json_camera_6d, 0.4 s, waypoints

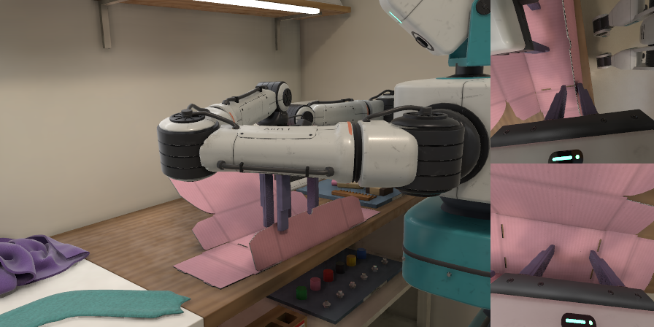R 134 146 1091, 4 98 20, 71 -17 68, 89. L 64 123 930, 4 98 20, 70 11 -70, 28. Base. Camera 380, -4 -98 -20
{"right": {"position": [0.134, 0.146, 1.091], "rotation": [-0.701, -0.112, 0.705, 0.712, -0.168, 0.681], "gripper": 0.089}, "left": {"position": [0.064, 0.123, 0.930], "rotation": [0.712, -0.166, 0.682, 0.701, 0.112, -0.705], "gripper": 0.028}, "base": [0.000, 0.000, 0.000]}

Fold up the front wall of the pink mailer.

{"right": {"position": [0.134, 0.158, 1.096], "rotation": [-0.704, -0.117, 0.701, 0.710, -0.168, 0.684], "gripper": 0.089}, "left": {"position": [0.049, 0.134, 0.948], "rotation": [0.710, -0.165, 0.685, 0.703, 0.114, -0.702], "gripper": 0.028}, "base": [0.000, 0.000, 0.000]}
